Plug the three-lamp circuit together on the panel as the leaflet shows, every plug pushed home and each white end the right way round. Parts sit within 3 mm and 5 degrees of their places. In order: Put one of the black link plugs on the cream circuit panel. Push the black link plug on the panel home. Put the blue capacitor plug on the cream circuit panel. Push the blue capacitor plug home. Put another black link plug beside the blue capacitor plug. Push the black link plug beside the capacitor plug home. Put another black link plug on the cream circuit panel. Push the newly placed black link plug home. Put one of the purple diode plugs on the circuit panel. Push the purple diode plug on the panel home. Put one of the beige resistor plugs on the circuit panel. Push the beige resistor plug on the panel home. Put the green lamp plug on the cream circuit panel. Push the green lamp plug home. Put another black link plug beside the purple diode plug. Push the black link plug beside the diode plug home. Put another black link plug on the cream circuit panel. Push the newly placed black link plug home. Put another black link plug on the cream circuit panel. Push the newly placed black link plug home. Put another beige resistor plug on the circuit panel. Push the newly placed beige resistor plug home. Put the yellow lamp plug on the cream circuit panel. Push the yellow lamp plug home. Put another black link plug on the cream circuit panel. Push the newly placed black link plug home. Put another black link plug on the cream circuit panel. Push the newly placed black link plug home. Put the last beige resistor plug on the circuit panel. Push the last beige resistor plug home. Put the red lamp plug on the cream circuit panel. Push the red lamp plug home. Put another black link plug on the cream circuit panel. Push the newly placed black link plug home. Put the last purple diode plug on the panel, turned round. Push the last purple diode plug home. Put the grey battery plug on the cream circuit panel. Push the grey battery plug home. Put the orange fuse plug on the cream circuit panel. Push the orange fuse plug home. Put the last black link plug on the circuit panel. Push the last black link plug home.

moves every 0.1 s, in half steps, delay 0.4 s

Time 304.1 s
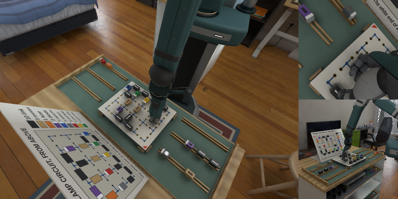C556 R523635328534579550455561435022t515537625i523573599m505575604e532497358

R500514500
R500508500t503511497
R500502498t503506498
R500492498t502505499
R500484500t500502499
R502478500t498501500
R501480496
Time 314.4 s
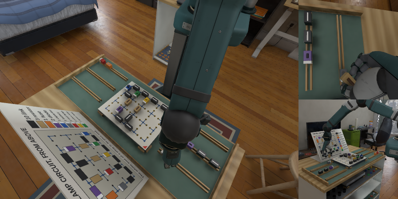C556 R520624291488580559515560422011t518549620i523574599m505575604e539510347

R464508533502466500500
R462508533500466500500
R462508531500468500500
R466508531500470500500
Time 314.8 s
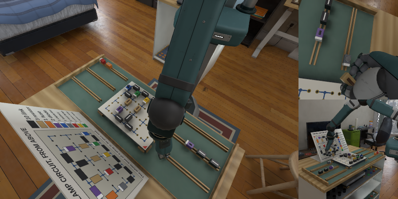C556 R512623296476580555532560427011t518549620i523574599m505575604e536507350

R469508528500472500500
R473508526500474500500
R479510523500478500500
R480508519500482500500
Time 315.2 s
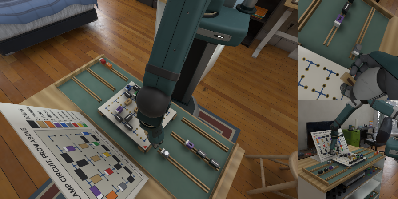C556 R503624303462580547549561438011t518549620i523574599m505575604e532504353

R484508514500486500500
R487510510500490500500
R491518507500494500500
R495524507500496500500
